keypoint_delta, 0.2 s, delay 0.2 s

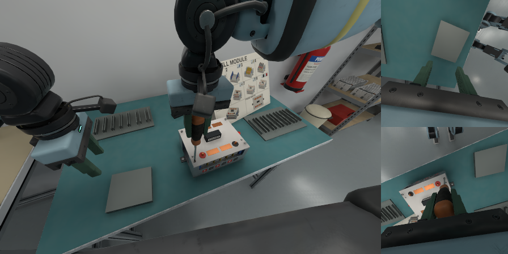R 15 229 203, -1 100 -2, -97 -1 -22, 29. L -232 285 153, 0 100 -1, 35 -1 -94, 52. Base. Head -9 47. Camera 478, 0 73 68, 100 0 0

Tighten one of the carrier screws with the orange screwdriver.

R499505499465499479530501527 L500501500 B500500500
